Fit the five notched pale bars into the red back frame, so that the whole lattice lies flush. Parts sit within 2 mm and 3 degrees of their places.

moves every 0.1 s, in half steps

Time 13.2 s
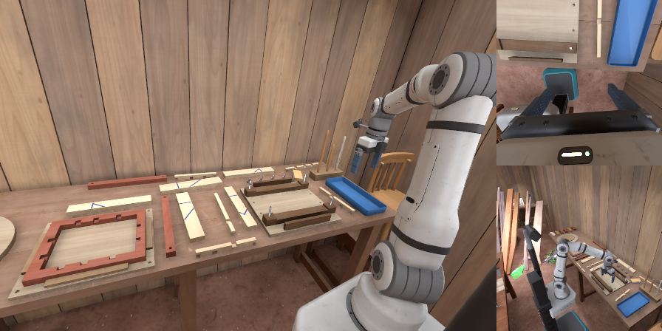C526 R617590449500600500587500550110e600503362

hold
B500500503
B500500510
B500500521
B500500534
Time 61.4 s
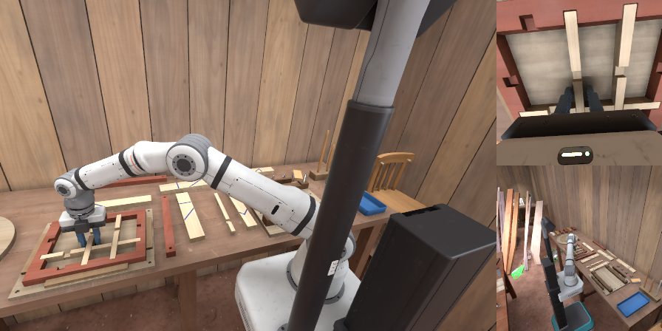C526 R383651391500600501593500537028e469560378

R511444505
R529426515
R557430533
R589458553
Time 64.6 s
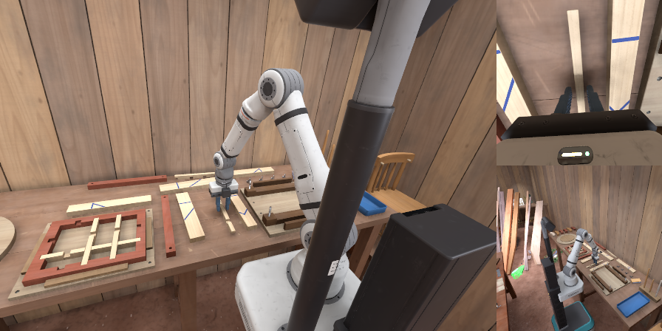C526 R483653451500600500592500538028e521520409

R501514498
hold
hold
R500498500500500500480
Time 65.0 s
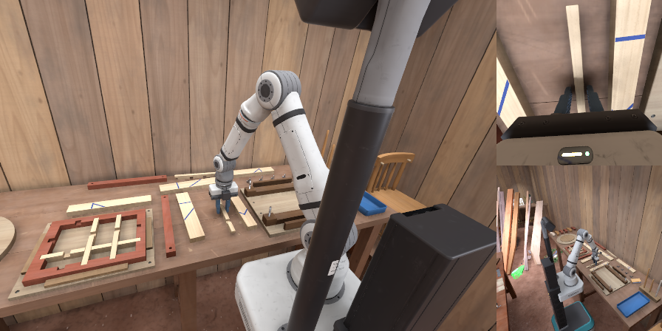C526 R483654451500600500592500538028e520521410

hold
hold
hold
hold
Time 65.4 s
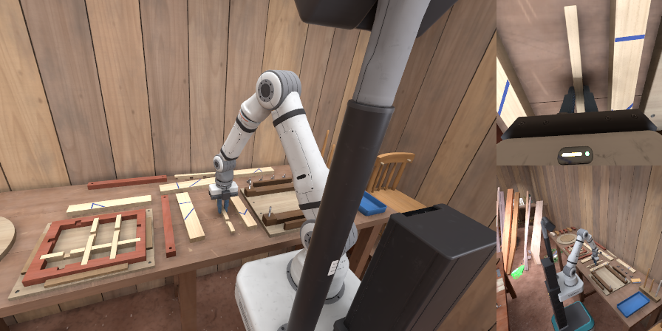C526 R483654451500600500592500538016e520521410

hold
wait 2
R500480500
R498456499500502500500
R485430494500508500500
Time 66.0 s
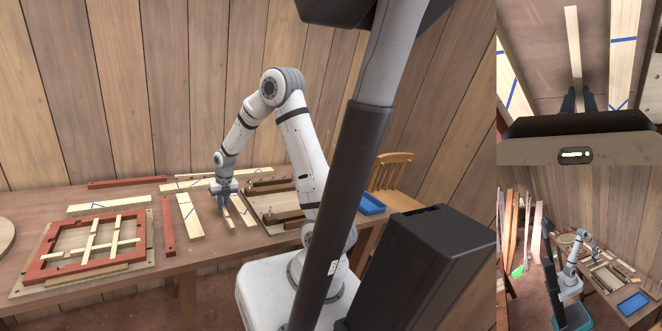C526 R483648451500600500593500537015e522518408

R465420483500516500500
R429438465500532500500
R398468449500546500500
R382488442500552500500
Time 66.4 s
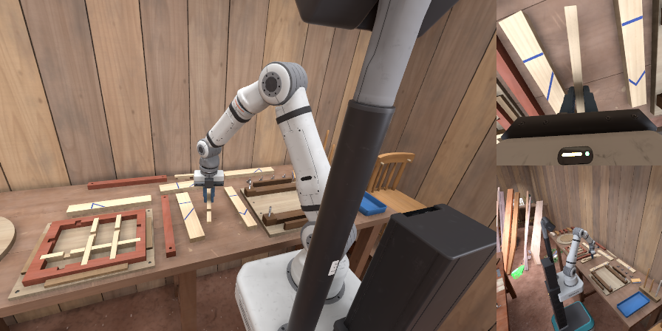C526 R466637442501600501599499512015e521515399

R380492442499554502500
R380492440499554502500
R380492440499554502500
R378496441500554500500
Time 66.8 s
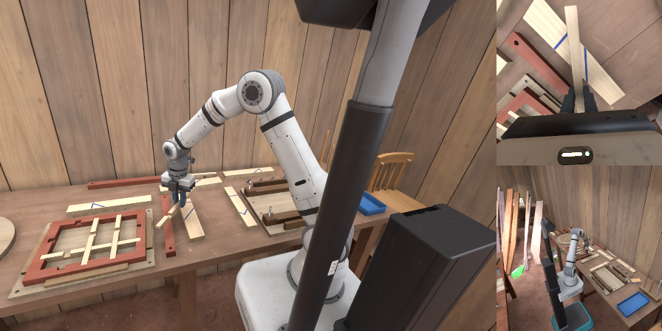C526 R441635429501600500596500472015e508520395

R380496442499556502500
R380500440499556502500
R380500440499554502500
R380502442500554500500
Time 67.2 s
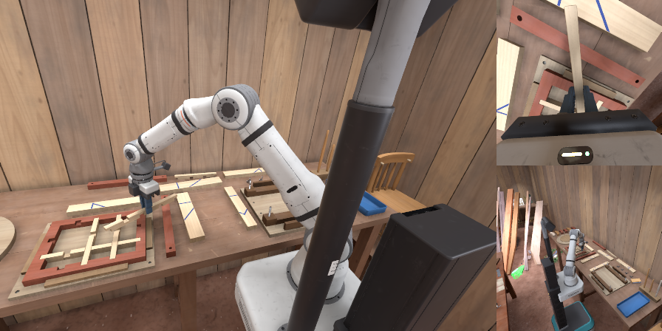C526 R419635418501600500580500440015e494530390

R380504442502554501500
R383506443501554502500
R389508444501550502500
R409516456499542502500
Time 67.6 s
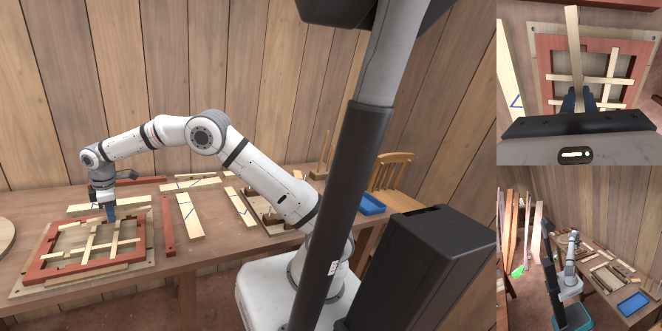C526 R392636404501600501548500412015e479545385

R432528468499532502500
R463538483499518502500
R487540494
R498526499
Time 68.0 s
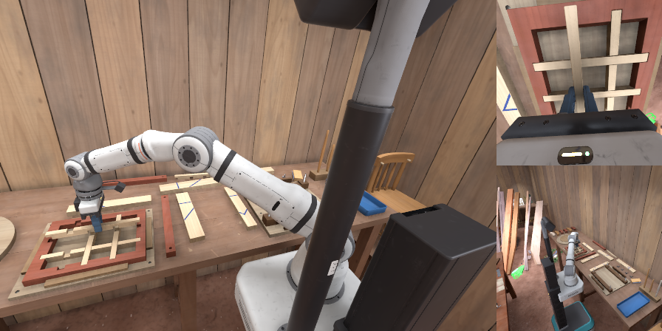C526 R385643401501600500538500407015e471557383

hold
hold
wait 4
R500502500
R502506501
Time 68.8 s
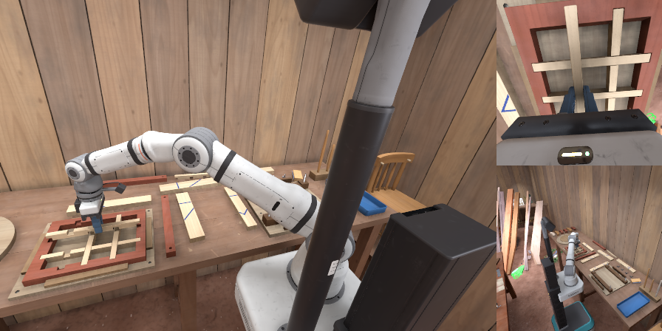C526 R385645401500600500538500407015e471557383

R501510502
R501510502502500501500
R500510500
R501510498
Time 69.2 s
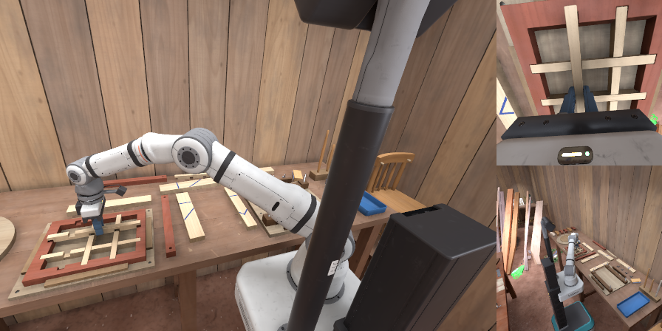C526 R385647401500600501538501407015e471558383

R500510500
R500510500
R500510500
R500510500
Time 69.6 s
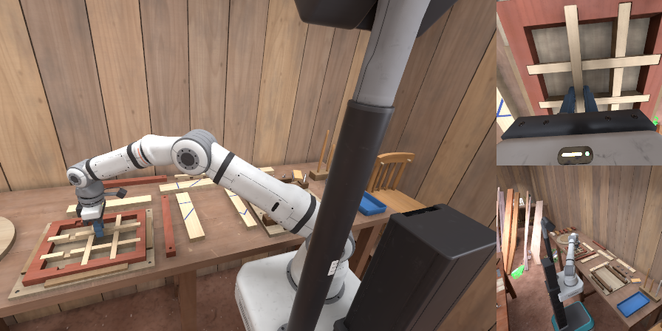C526 R385649401500600501538501407015e470559383

R500512500
R502512501
R502510501
hold
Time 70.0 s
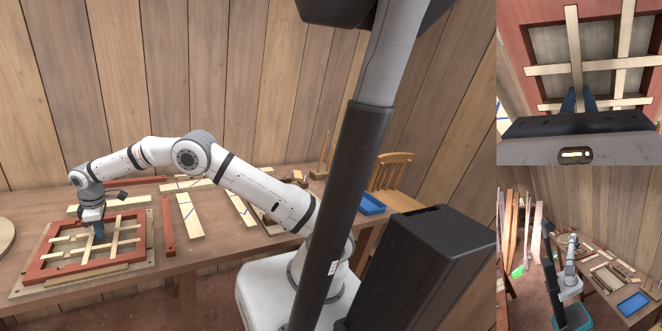C526 R385651401499600501538501407015e470559384

hold
R502502501501500498515
R502502501500500500513
hold
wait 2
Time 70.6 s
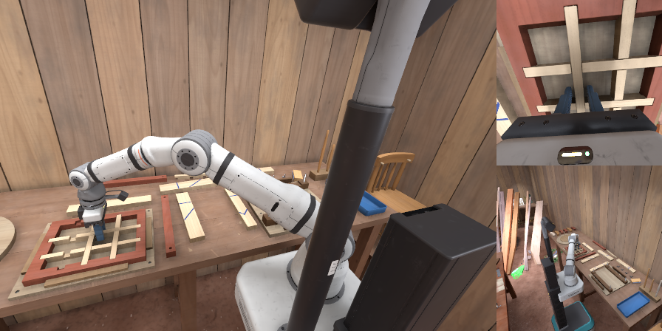C526 R385651401499600500538501407028e470559384

hold
R498496499
R500480500
R501458502500498500500
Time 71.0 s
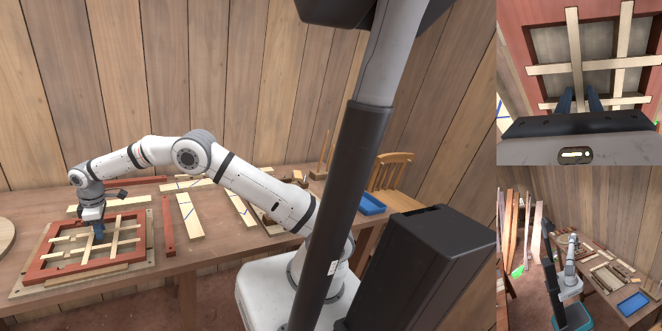C526 R385649401499600501538501407028e471559384

R508434515500488500505
R518426532502474501500
R535446565504452501500
R550474592506430502500
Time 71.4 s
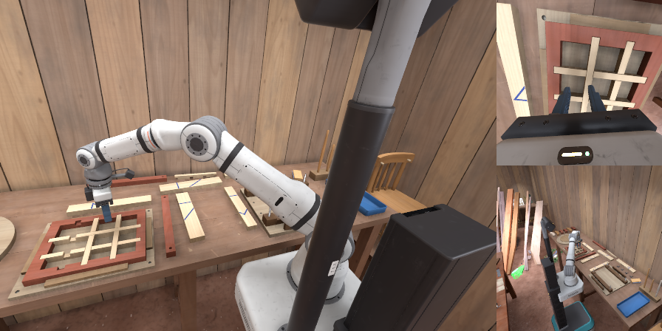C526 R389637408498600502555503417033e476550386

R558490609508420502497
R558492609508418500500
R558492607511418499500
R558494607511416499500
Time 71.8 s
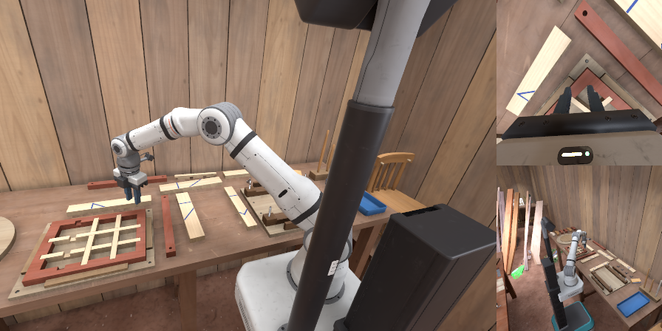C526 R402635434494600507595507470030e484542396

R558494609511416499500
R558494609511418497500
R558496607514418496500
R558498607514418496500
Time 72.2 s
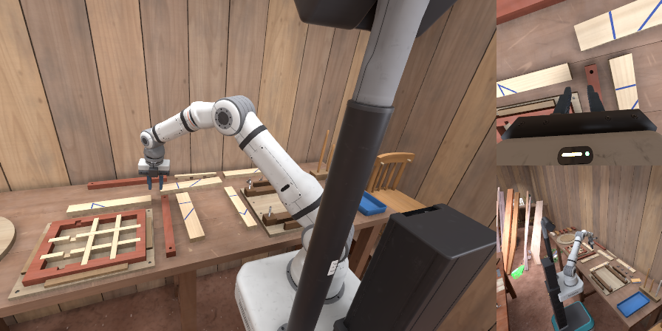C526 R414634458490599511595506531030e492539406

R558498609514418494500
R558500609515418492500
R556502606517418492500
R558502607517418492500
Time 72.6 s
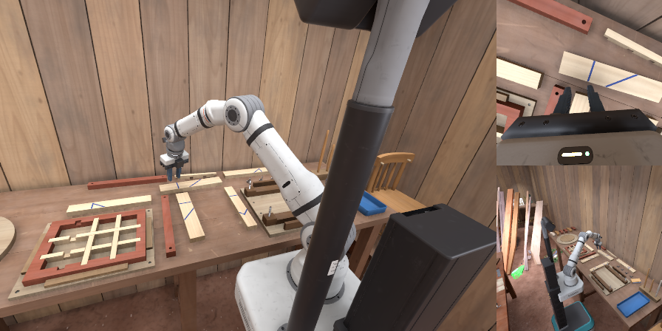C526 R425634478487598515567497574030e498539416

R558502609517420491500
R558502609517420491500
R556504606520420489500
R557504604520422489500
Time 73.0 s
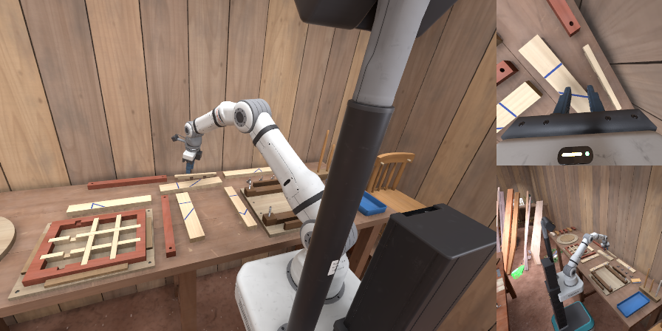C526 R439635504483597520506481598030e505543426

R549504594518430489500
R539508578515442490500
R520518552510464495500
R506526529505484497500
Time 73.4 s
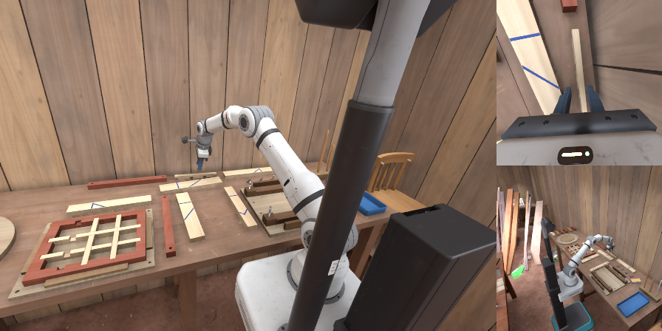C526 R445638519481596522471473592030e508550435

R499520510502494499500
hold
hold
hold
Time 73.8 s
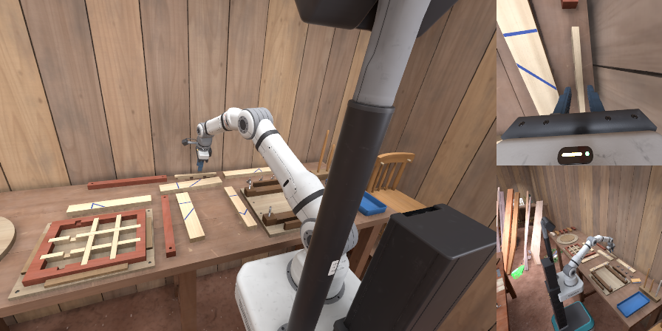C526 R445639519481596523469473591030e508552436

R499518504
R498536506
R495548509
R493546510
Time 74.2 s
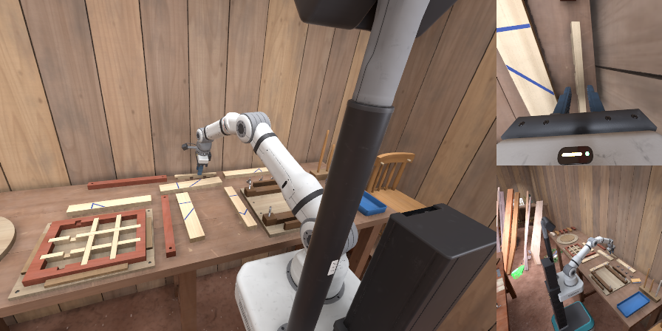C526 R444647521482596522469473591030e507556438

R493542508
R494534507
R494518505
hold
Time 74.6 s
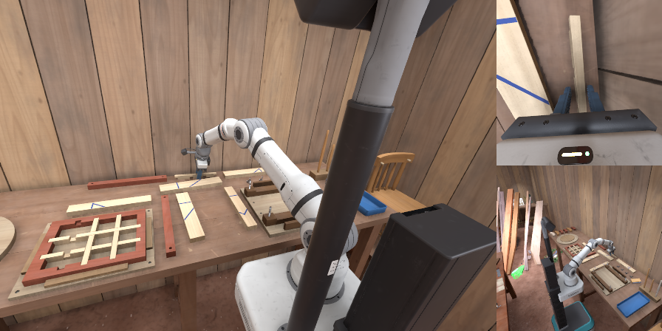C526 R443653522481596522469473591030e505561440

hold
R502498499502500501478
hold
R500500500500500500500
